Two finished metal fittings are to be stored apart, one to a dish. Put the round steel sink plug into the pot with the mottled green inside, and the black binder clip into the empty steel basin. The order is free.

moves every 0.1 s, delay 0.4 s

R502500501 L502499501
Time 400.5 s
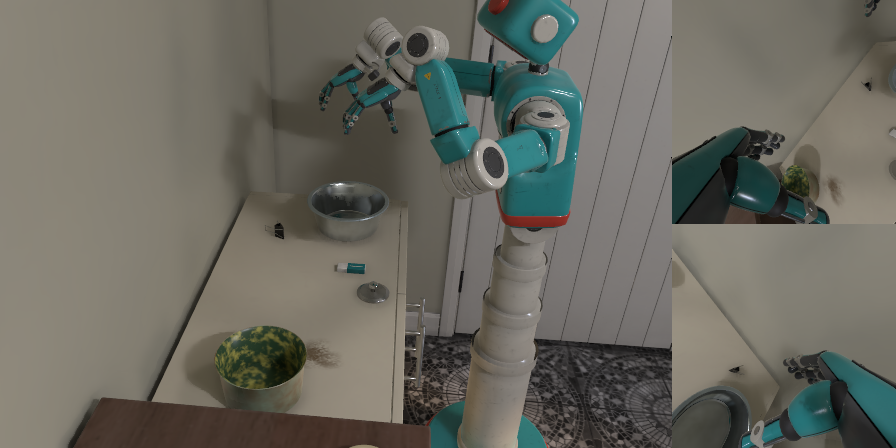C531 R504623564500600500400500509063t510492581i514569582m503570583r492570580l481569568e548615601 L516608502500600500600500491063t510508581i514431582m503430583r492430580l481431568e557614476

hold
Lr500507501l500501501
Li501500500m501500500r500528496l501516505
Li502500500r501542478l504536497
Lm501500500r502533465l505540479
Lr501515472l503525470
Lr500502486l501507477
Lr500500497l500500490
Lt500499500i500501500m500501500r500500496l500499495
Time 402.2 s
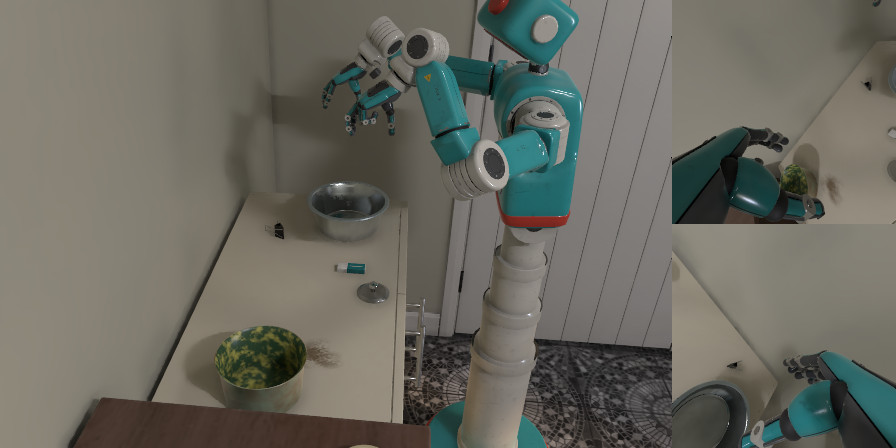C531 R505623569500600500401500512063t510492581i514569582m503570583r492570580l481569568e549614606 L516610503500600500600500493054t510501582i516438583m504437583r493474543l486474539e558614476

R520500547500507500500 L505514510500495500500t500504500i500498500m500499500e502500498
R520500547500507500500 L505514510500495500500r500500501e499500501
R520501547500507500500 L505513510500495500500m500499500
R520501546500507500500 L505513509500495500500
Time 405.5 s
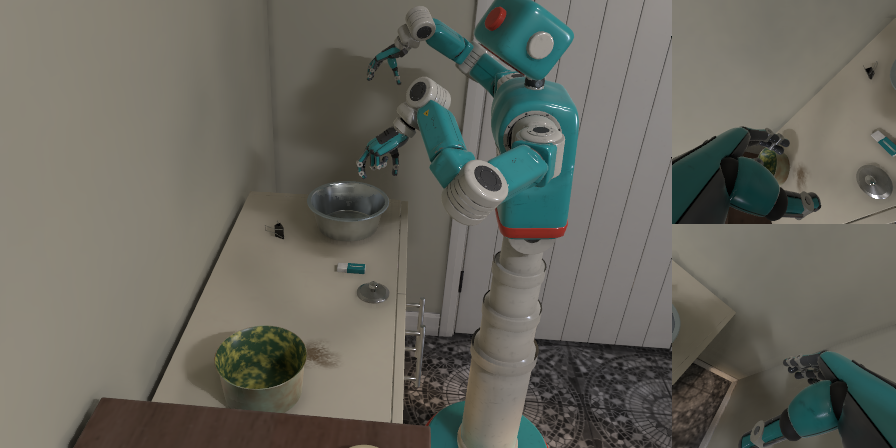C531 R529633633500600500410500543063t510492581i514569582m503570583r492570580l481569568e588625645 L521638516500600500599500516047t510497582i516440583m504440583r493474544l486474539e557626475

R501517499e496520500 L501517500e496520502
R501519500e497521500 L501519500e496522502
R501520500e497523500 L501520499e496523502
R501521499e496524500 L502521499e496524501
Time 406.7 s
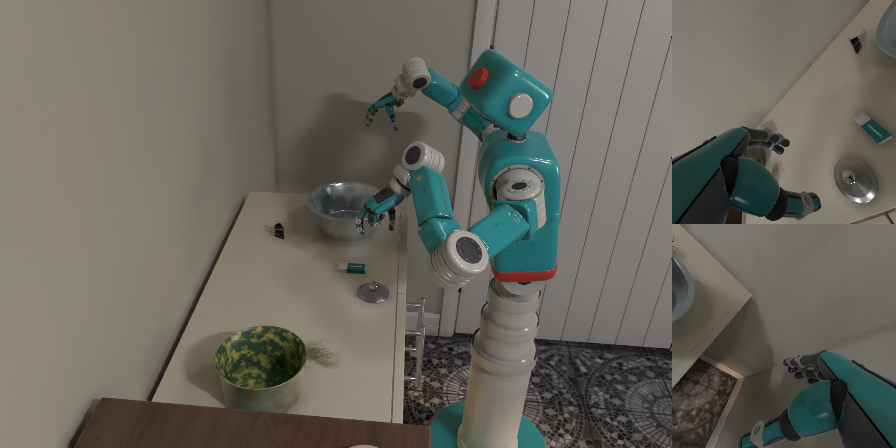C531 R529663633501600500410501543063t510492581i514569582m503570583r492570580l481569568e587655645 L521667517500600500599500516047t510497582i516440583m504440583r493474544l486474539e554658476

R502519500e496522500 L501519500e497519500
R501518500e495523500 L501518500e496519501
R501514499e492523500 L502514499e495518502
R502509499e492518499 L502509499e496512502
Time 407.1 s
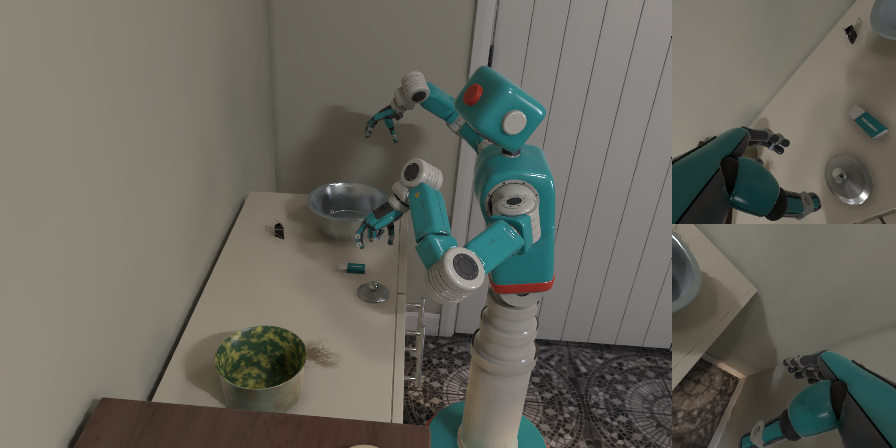C531 R529671633500600500410500543063t510492581i514569582m503570583r492570580l481569568e586664646 L521676516500600500599500516047t510497582i516440583m504440583r493474544l486474539e554666475

R502504499500500501500e495510499
hold
R502500500
hold
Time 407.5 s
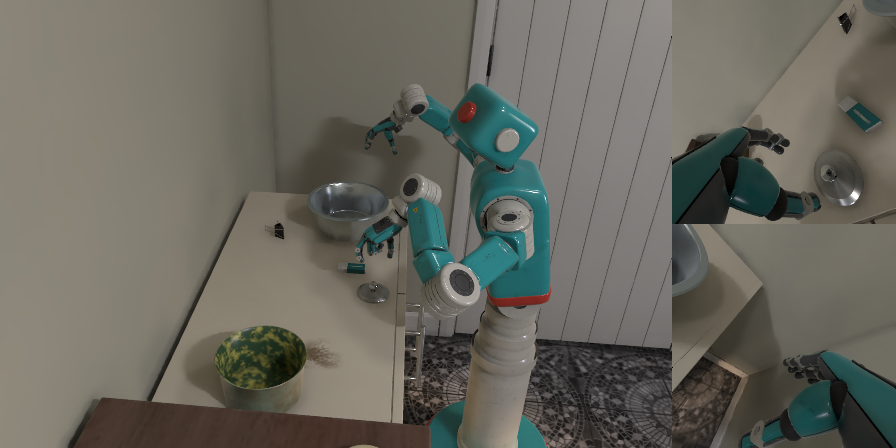C531 R529678633500600500410500543063t510492581i514569582m503570583r492570580l481569568e585673646 L522683516500600500599500517047t510497582i516440583m504440583r493474544l486474539e552674475

hold
L501503500
L501506499
L501511499e506499495
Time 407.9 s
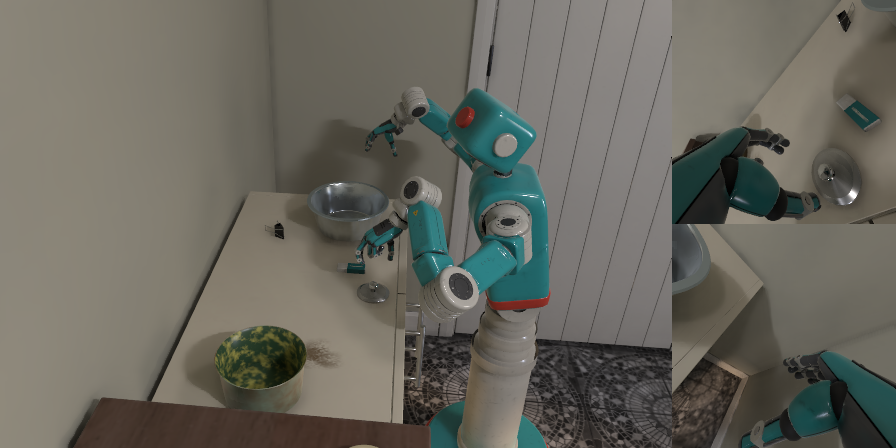C531 R530679633499600500410500543063t510492581i514569582m503570583r492570580l481569568e584676646 L522684516500600500599500516047t510497582i516440583m504440583r493474544l486474539e552675475

L500515499e508498493
L500517498e508502493
L501519498e507504495
L501518499
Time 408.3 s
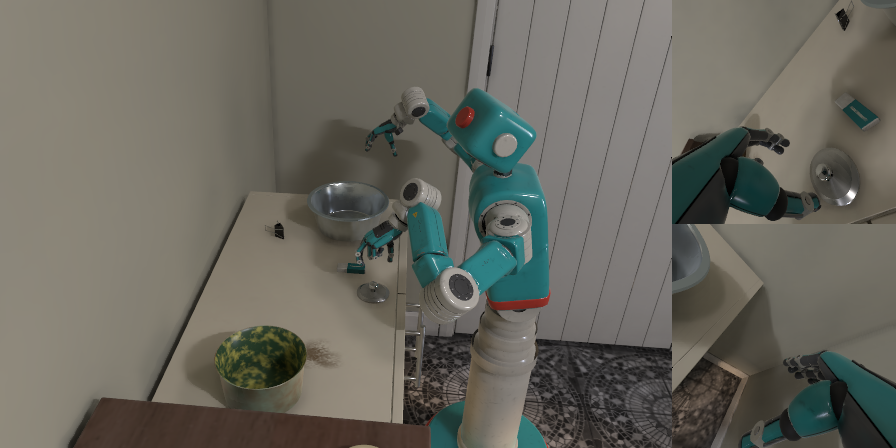C531 R530679633500600500410500543063t510492581i514569582m503570583r492570580l481569568e584676646 L522686516500600500599500516047t510497582i516440583m504440583r493474544l486474539e553676475

L501516499
L500514499
L500511499501500500500
L501508499
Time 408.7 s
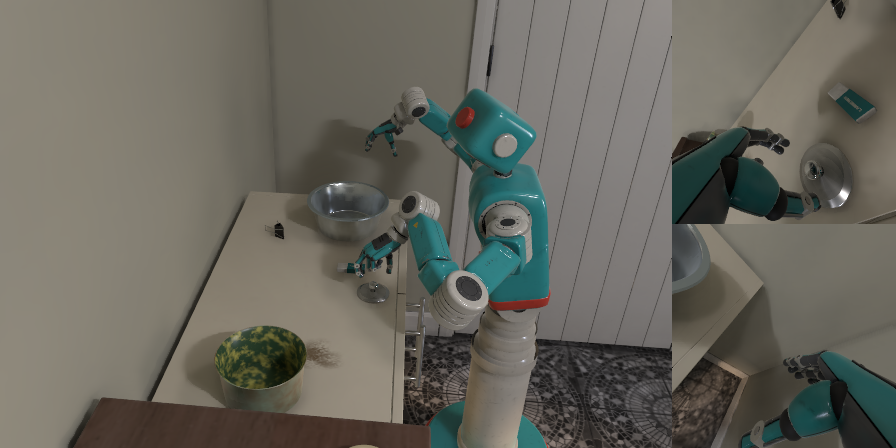C531 R530679633500600500410500543063t510492581i514569582m503570583r492570580l481569568e584676646 L521693516500600500599500516047t510497582i516440583m504440583r493474544l486474539e557676472

L501505500
hold
hold
hold
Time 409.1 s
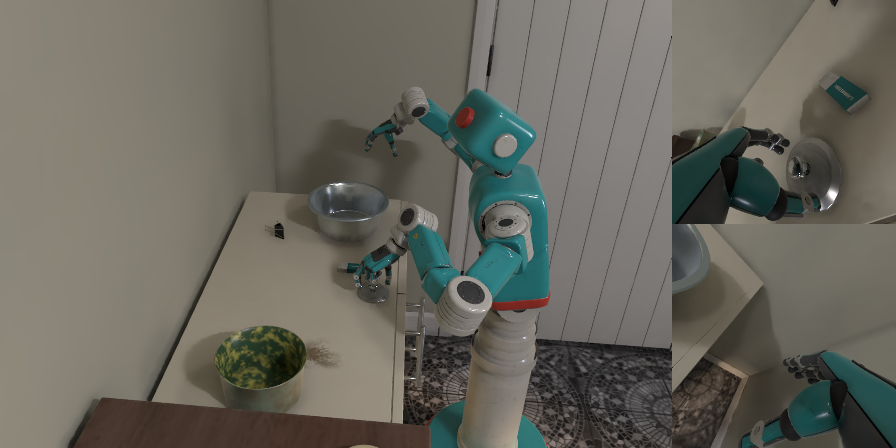C531 R530679633500600500410500543063t510492581i514569582m503570583r492570580l481569568e584676646 L521699516500600500599500516047t510497582i516440583m504440583r493474544l486474539e558678471

Lt500497500i500503500m500505500
hold
Li500503500m500505500
Lt500497500i500503500m500505500
Li500503500m500505500
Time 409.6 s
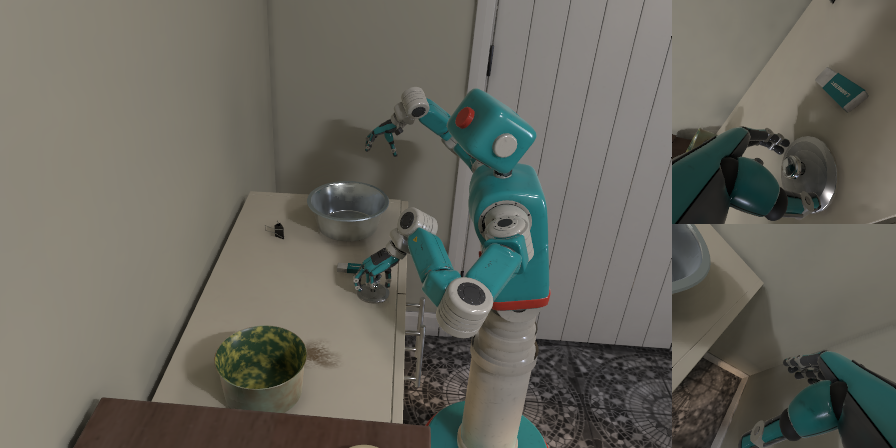C531 R530679633500600500410500543063t510492581i514569582m503570583r492570580l481569568e584676646 L521701516500600500599500516047t510497582i516440583m504440583r493474544l486474539e559678470

Lt500497500i500503500m500505500
Lt500497500i500504500m500505500
Lt500497500i500504500m500505500
Lt500496500i500505500m500505500
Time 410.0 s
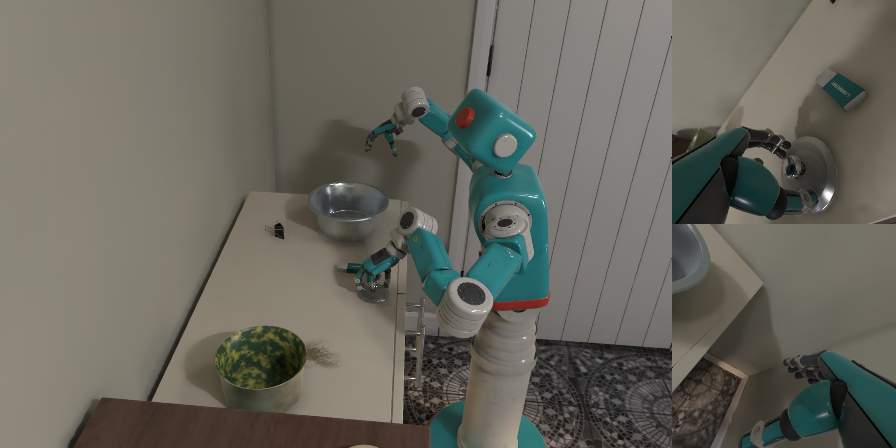C531 R530679633500600500410500543063t510492581i514569582m503570583r492570580l481569568e584676646 L521701516500600500599500516038t510494582i515444583m504447583r493474544l486474539e559678470

Lt500495500i500506500m500505500
Lt500495500i500506500m500505500
Lt500494500i500506500m500505500
Lt500494500i500507500m500506500
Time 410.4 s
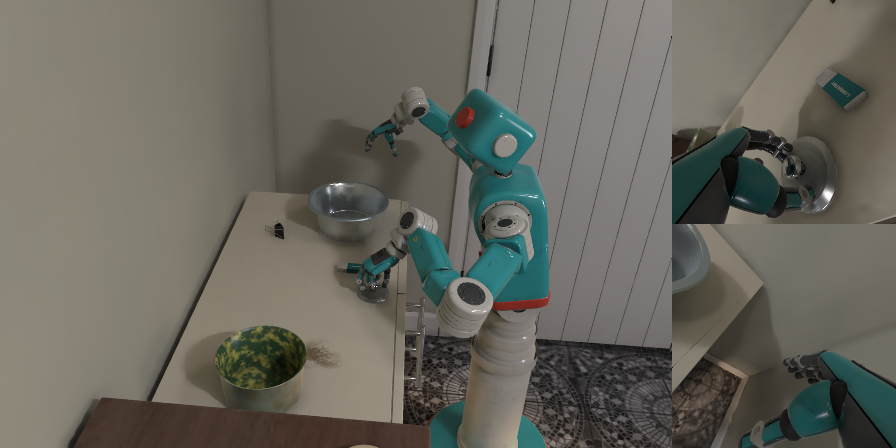C531 R530679633500600500410500543063t510492581i514569582m503570583r492570580l481569568e584676646 L521701516500600500599500516029t510490582i515449583m504454583r493474544l486474539e559678470

Li500507500m500502500
Lt500499499i500507499m500500499
Lt500489497i499505498m500506497r500500499
Lt502479493i498508496m499510495r500500498l500500498
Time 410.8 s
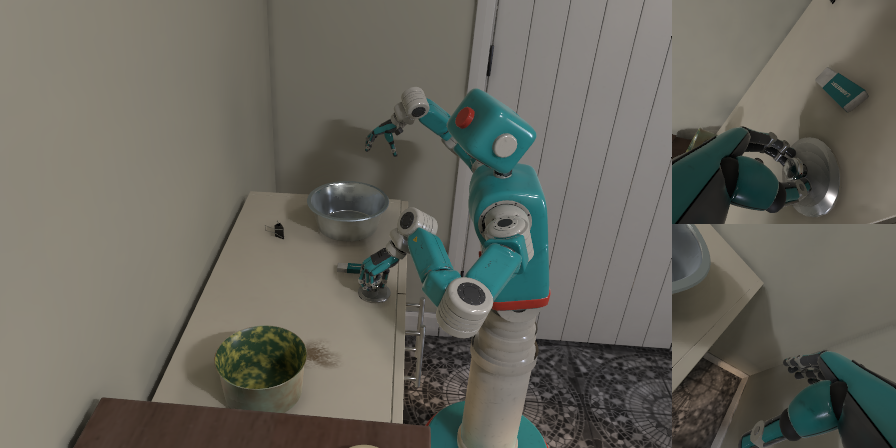C531 R530679633500600500410500543063t510492581i514569582m503570583r492570580l481569568e584676646 L521701516500600500599500516018t510485583i516456583m504459583r493474544l486474539e559678470

Lt502478493
Lt502480493i499508497r500500498
Lt501487495i499508497m500507497r500500498l500500498
hold
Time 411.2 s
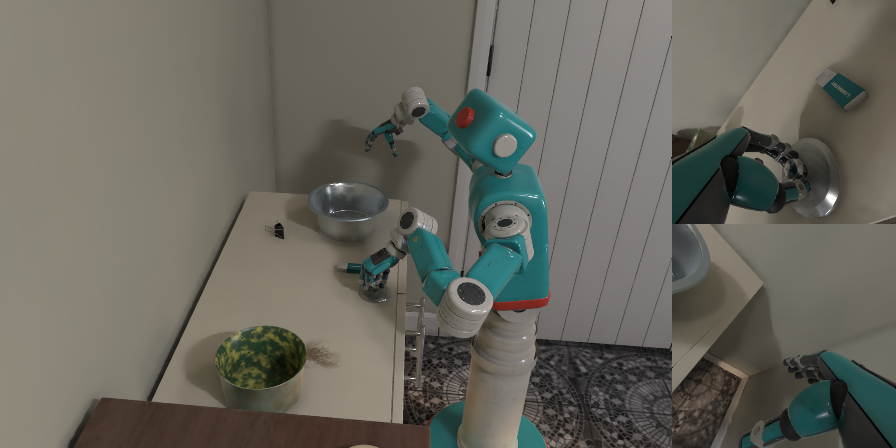C531 R530679633500600500410500543063t510492581i514569582m503570583r492570580l481569568e584676646 L521701516500600500599500516015t510485582i516460583m504460583r494474543l486474539e559678470

Lm500508497r500500498
Ll500500498
L501496499
L500491498500499501500t500488495m501507496r500500498
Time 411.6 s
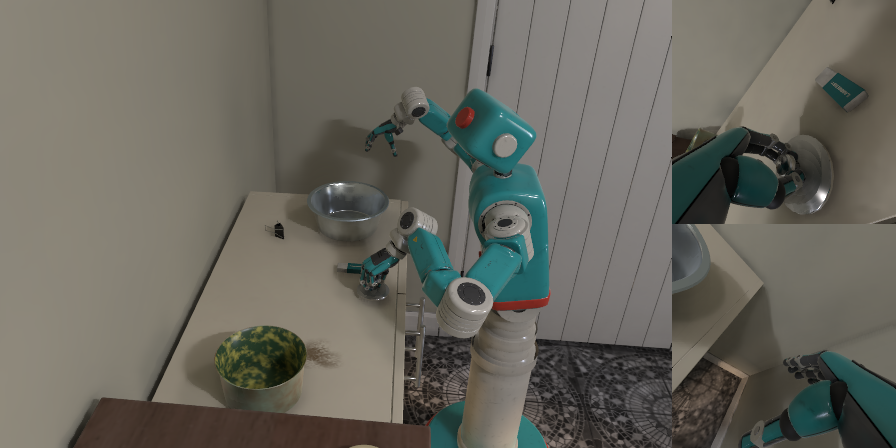C531 R530679633500600500410500543063t510492581i514569582m503570583r492570580l481569568e584676646 L521701516500600500599500516006t511478581i516461582m503463582r494474541l486474537e559678470

L497483495499498502500
L494475491499498503500
L491471486499497504500
L488470481499496505500
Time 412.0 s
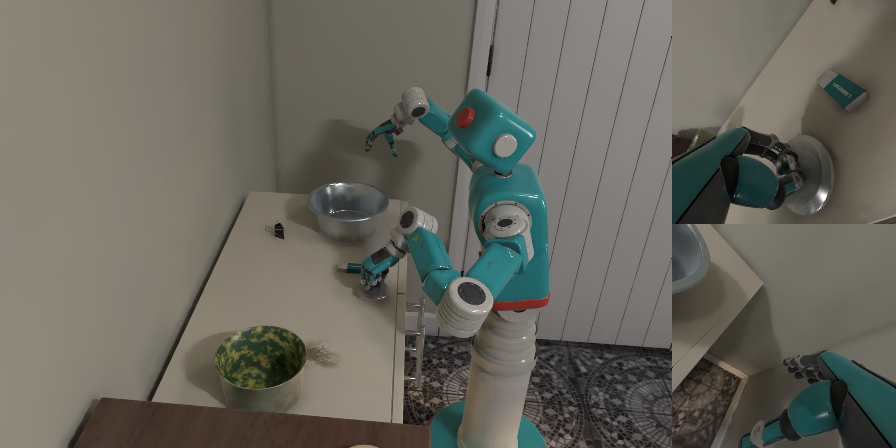C531 R530679633500600500410500543063t510492581i514569582m503570583r492570580l481569568e584676646 L521700516500600500599500517006t511478581i515461582m502464582r494474539l486474535e559678470

L486472476498495505500t499487496r500499500l500499500
L484475473498495505500
L482479471499494505500
L482481470499494505500
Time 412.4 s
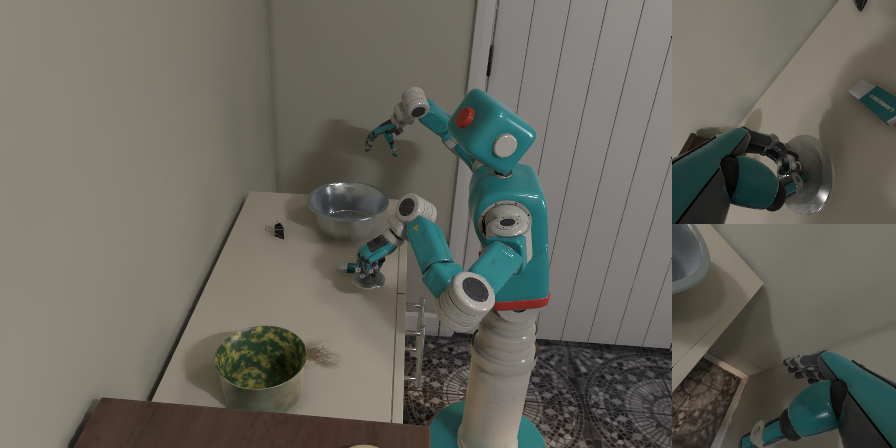C531 R530679633500600500410500543063t510492581i514569582m503570583r492570580l481569568e584676646 L517689511495600499598505521006t511479581i516462582m504463582r494474538l486474534e559675470

L482484469499494504500t499485494m499509495r500499499l500500499
L481487469499494504500t499483493i498509497
L480490468499494504500t500481491i498510496m500511493
L479493468498494504500i498511496m502508495r499499500
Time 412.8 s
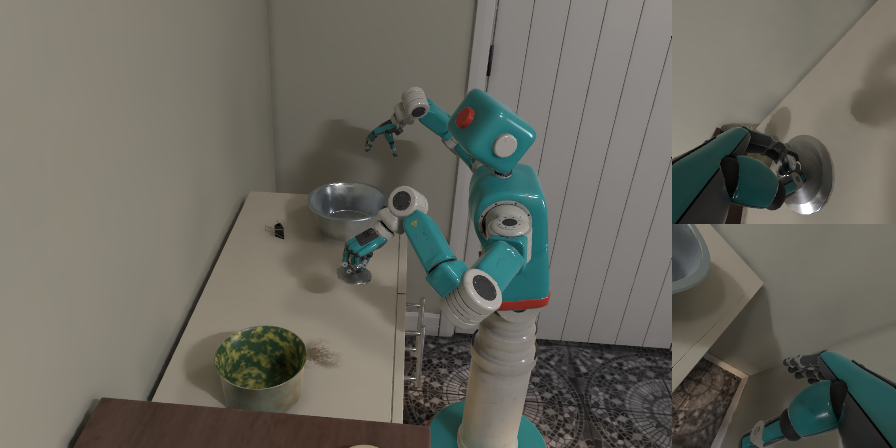C531 R530679633500600500410500543063t510492581i514569582m503570583r492570580l481569568e584676646 L511680501489599496596512527006t511478581i516462582m504463582r494473538l486473534e561673469

L478496468498494503500t501481492m501509495
L477497468499494503500m500509495
L477497468499494503500
L476498469499494502500
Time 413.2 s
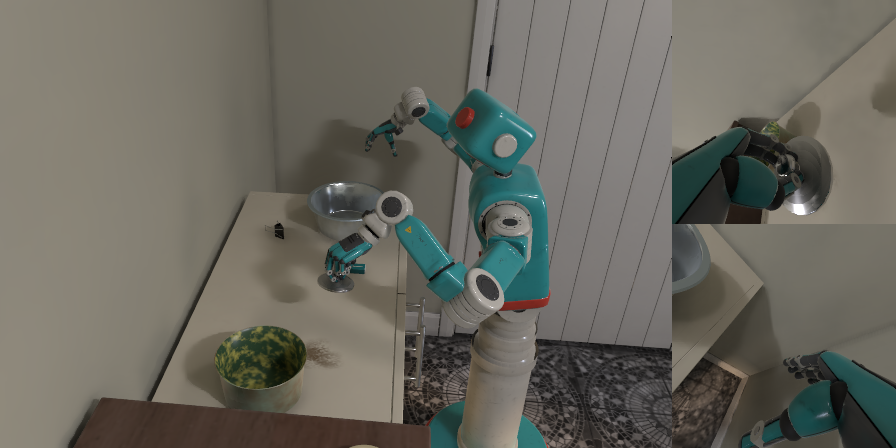C531 R530679633500600500410500543063t510492581i514569582m503570583r492570580l481569568e584676646 L501674485483598493591518537004t510477581i515461582m503466581r494472537l485473533e561672469

L475498469499494502500
L475498470499495502500t497481492m499508495
L477503472499496502500
L480510476499496502500
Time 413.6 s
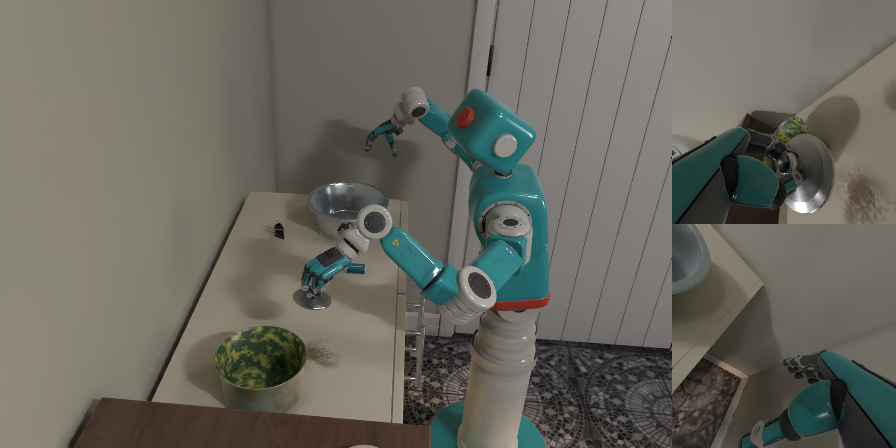C531 R530679633500600500410500543063t510492581i514569582m503570583r492570580l481569568e584676646 L491672470481598490587522544004t512477581i515461582m504466581r493472537l485473533e558672470

L484514480498497502500
L488515485
L492513490499499501500t496481491
L495508494
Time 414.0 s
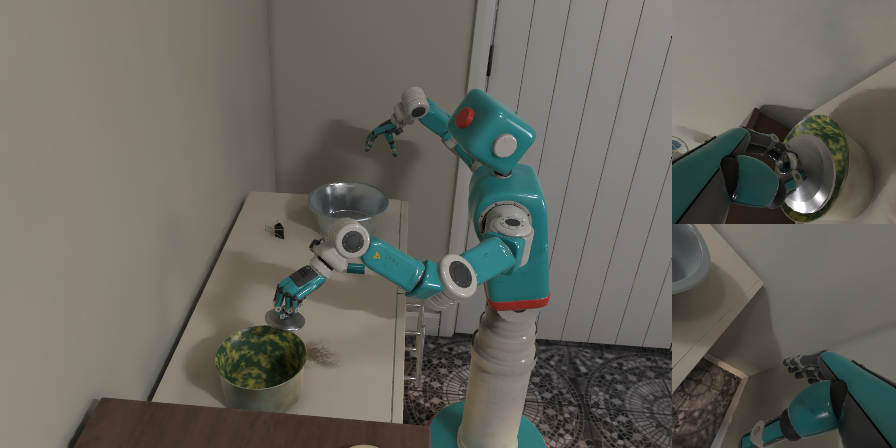C531 R529679633500600500410500543063t510492581i514569582m503570583r492570580l481569568e584676646 L481674457480597488583524550004t512477581i516461582m504466581r493472537l485473533e551669476

L499504497
L501502500
hold
Lt495481491i498511496
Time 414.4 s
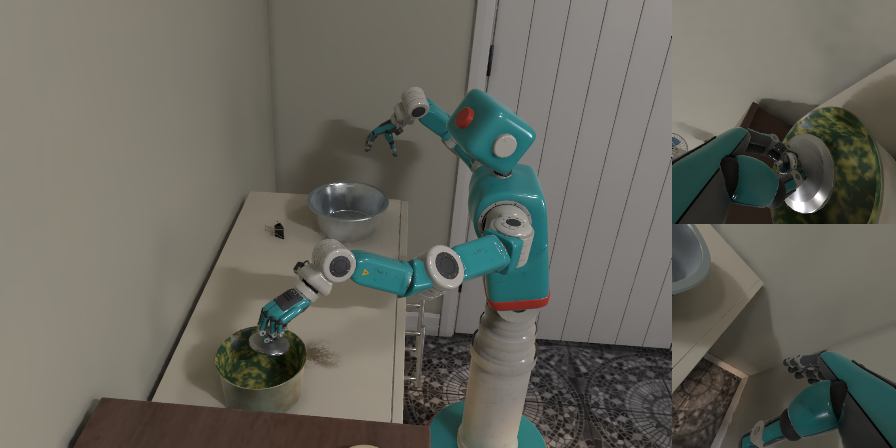C531 R529679633500600500410500543063t510492581i514569582m503570583r492570580l481569568e584676646 L476680450479597486582526552004t512478581i516461582m504466581r493472537l485473533e546668481

hold
hold
L503502501
L504505501
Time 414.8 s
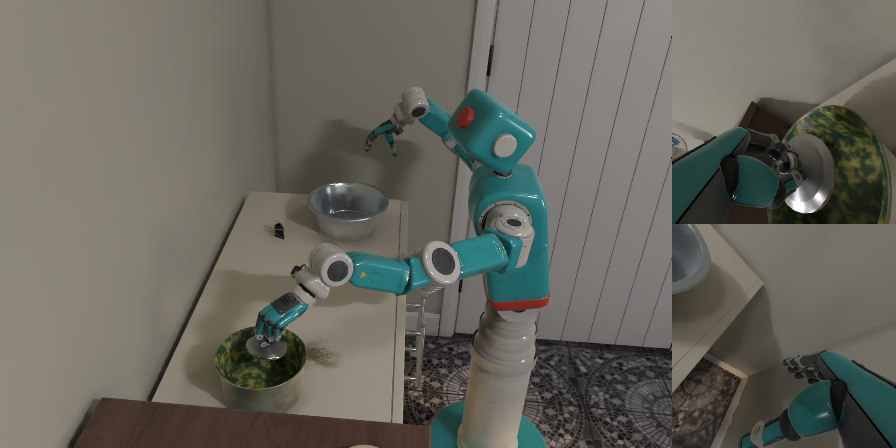C531 R530679633500600500410500543063t510492581i514569582m503570583r492570580l481569568e584676646 L475680449479597485581526552004t512477581i516461582m504466581r493472537l485473533e545667483

L503509502501500500500
L503512502501500499500
L503515502501500499500
L503516502501500499500
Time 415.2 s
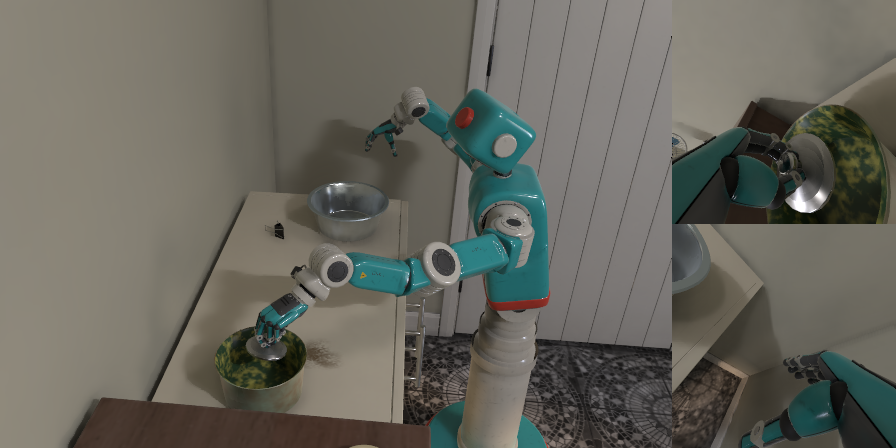C531 R530679633500600500410500543063t510492581i514569582m503570583r492570580l481569568e584676646 L475681449479597485581526552004t512478581i516461582m505465581r493472537l485473533e545667483

L502516502501500499500
L502516501501500499500
L503515501501500499500t494481491
L503514501501500499500
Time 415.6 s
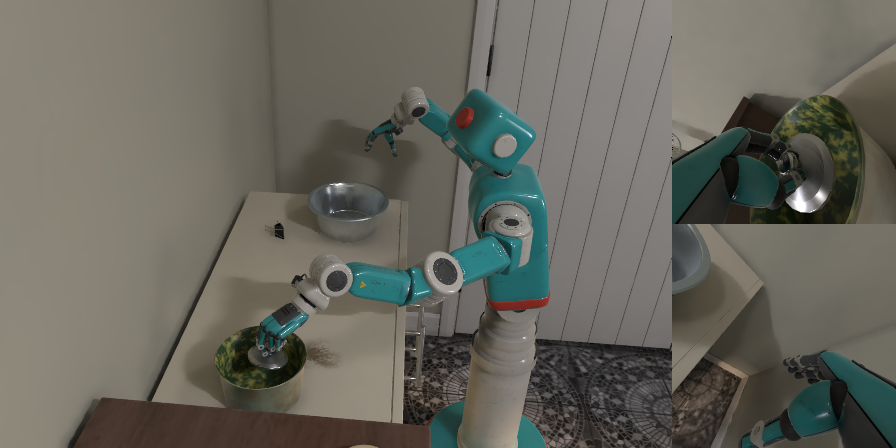C531 R530679633500600500410500543063t510492581i514569582m503570583r492570580l481569568e584676646 L475687450480597487582524552004t512478581i516461582m505465581r493472537l485473533e546671481

L503511502
L502508502
L502505501
L502504501501500499500
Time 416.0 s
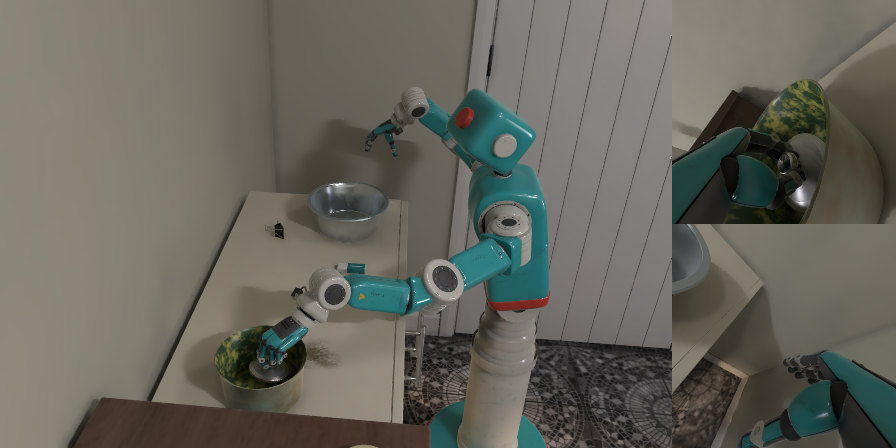C531 R529679633500600500410500543063t510492581i514569582m503570583r492570580l481569568e584676646 L475694450482598488582522553004t511478581i516461582m505465581r493472537l485473533e547675480

hold
L503500501500500500500
L503499501
hold
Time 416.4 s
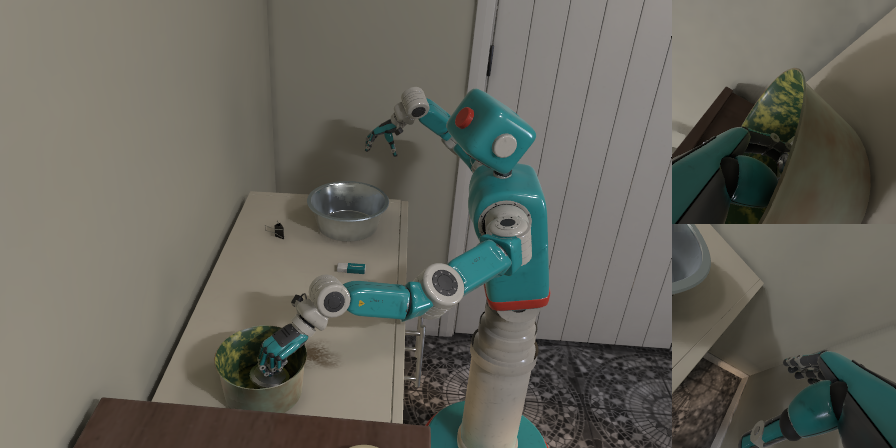C531 R530679633500600500410500543063t510492581i514569582m503570583r492570580l481569568e584676646 L475698450482598489582521553004t511478581i517462582m505465581r493472537l485473533e547677480

hold
hold
L503499502
L503499503
Lt496482492m498509494
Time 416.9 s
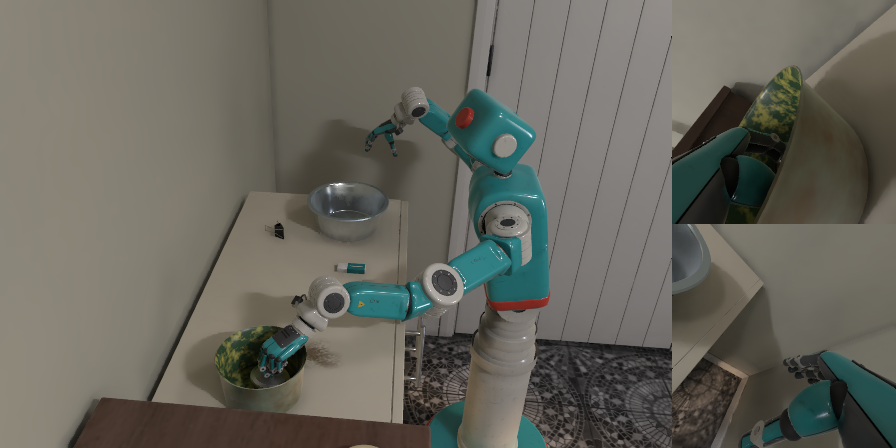C531 R530679633500600500410500543063t510492581i514569582m503570583r492570580l481569568e584676646 L475698450483598489582521553004t511478581i517462582m505465581r493472537l485473533e547677480

hold
hold
Lt497490496i498505498m499505497
Lt499500500i499500500m499500500
Lt500502500i500498500m500498500
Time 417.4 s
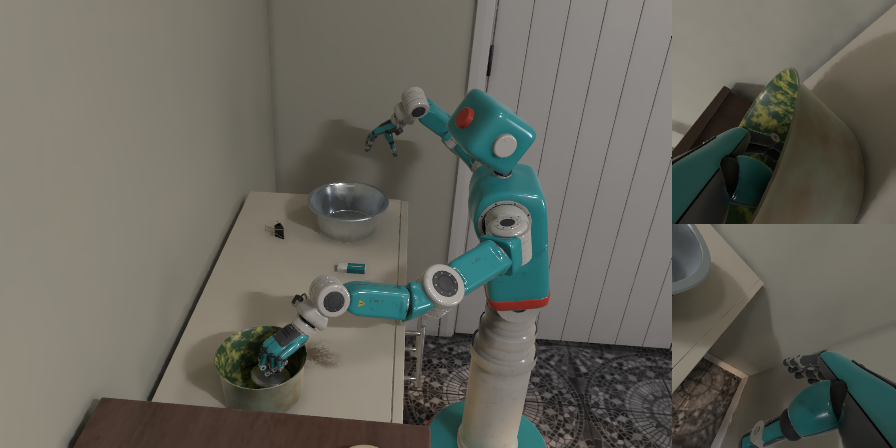C531 R530679633500600500410500543063t510492581i514569582m503570583r492570580l481569568e584676646 L476698451483598489582521553004t511478581i517462582m505465581r493472537l485473533e547677480

Lt500504500i500495500m501496500
Lt500510500i501488501m501485500r500500501l500500501
Lt499519500i500479501m501476500r500501504l500501502
Lt499515501i500479500m501476499r500501502l501501504
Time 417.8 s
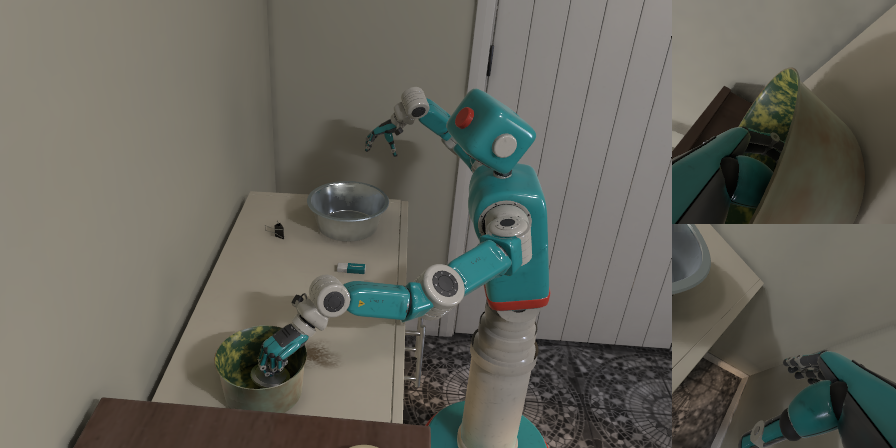C531 R530679633500600500410500543063t510492581i514569582m503570583r492570580l481569568e584676646 L476698451483598489582521553007t511480581i516461582m505465582r493472537l485473533e547677480

Lt499507500i498487499m498488500r500501504l501501502
Li499499500m498499501l500500501
Li499504500m498504501r500501503l500500501
hold
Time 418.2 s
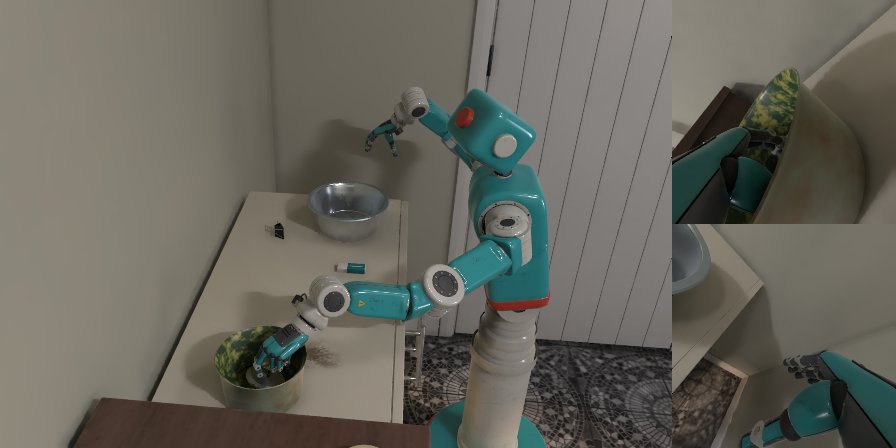C531 R530679633500600500410500543063t510492581i514569582m503570583r492570580l481569568e584676646 L476698451483598489582521553038t511493582i517445583m506446582r493472539l485473535e547677480

Li500503500
Ll500500501
hold
hold
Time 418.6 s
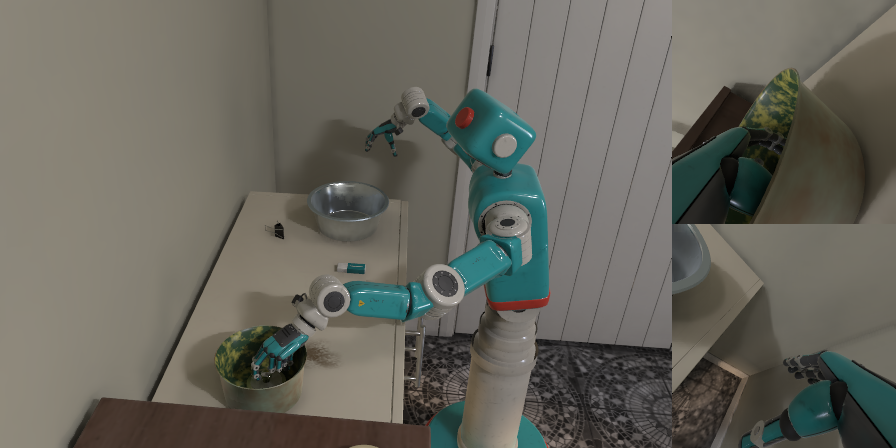C531 R530679633500600500410500543063t510492581i514569582m503570583r492570580l481569568e584676646 L476698451483598489582521553046t510496582i516440582m504441583r493473543l486474537e547677480

L502495501l501500501
L502490501500500501500
L503484501499500501500
L503479500499500501500
L503475500
L503474501
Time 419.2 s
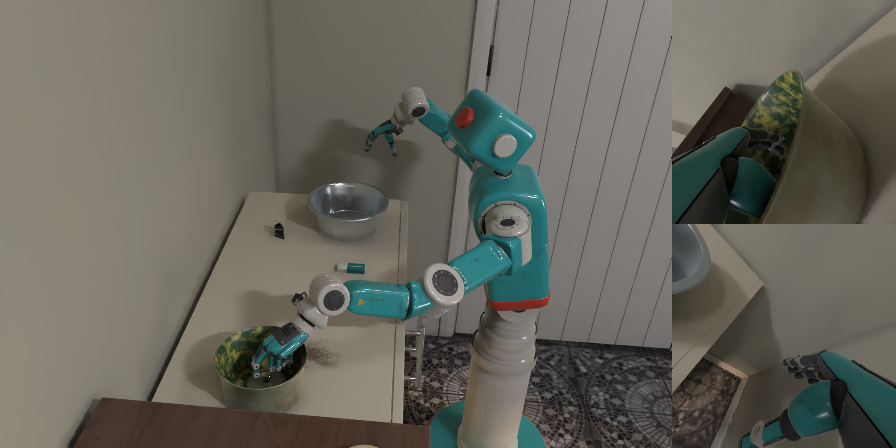C531 R530679633500600500410500543063t510492581i514569582m503570583r492570580l481569568e584676646 L475697451482598489582521553044t510496582i516442582m504442583r493474543l486474538e547677480

L505474503
L507476504
L507481505e502492498
L507486505e503495498
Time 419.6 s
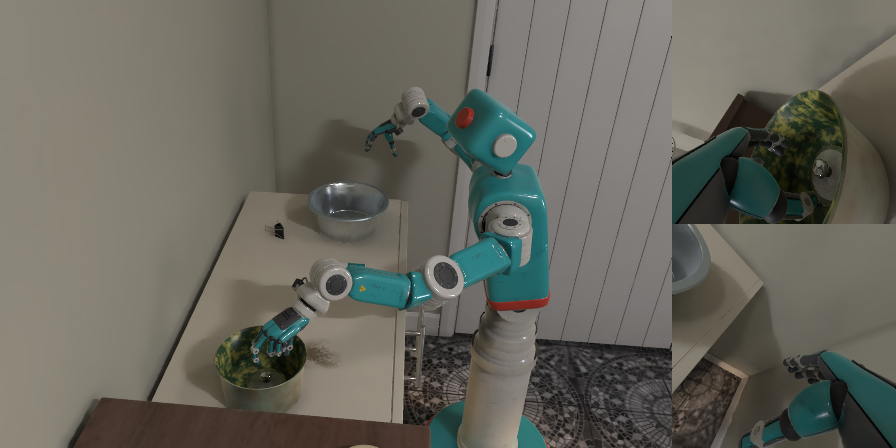C531 R530679633500600500410500543063t510492581i514569582m503570583r492570580l481569568e584676646 L476689451481598488582522553044t510496582i516442582m504442583r493474543l486474539e547673481

Re498500501 L506491504e502497498
L505494503
hold
hold
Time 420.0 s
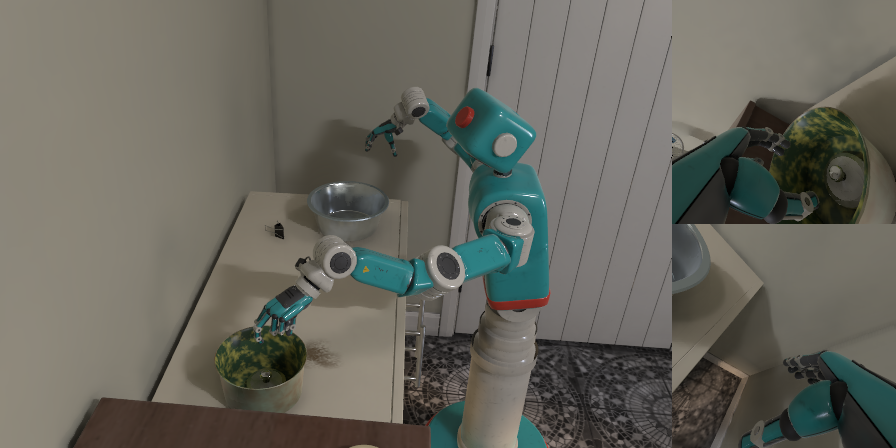C531 R530679633500600500410500543063t510492581i514569582m503570583r492570580l481569568e585675646 L477678452481597488582522553044t510496582i516442582m504442583r493474543l486474539e547668481

L502500501
hold
L502500502
L502500508
